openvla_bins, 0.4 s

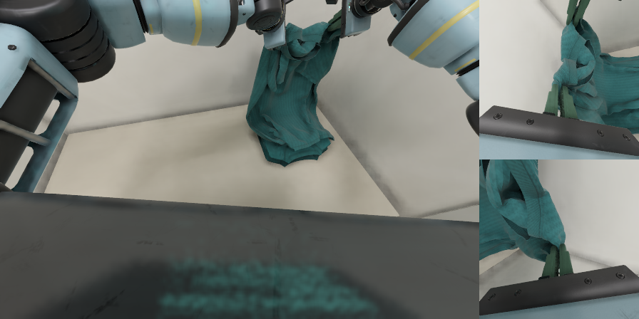R 286 -414 489, -6 -35 93, -17 -92 -36, 4. L 120 -374 464, 39 -39 83, 17 92 35, 6. Base. Camera 1374, 0 -53 -85

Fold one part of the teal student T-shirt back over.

126 122 76 127 125 127 0 141 119 79 129 135 131 14 128 128 128
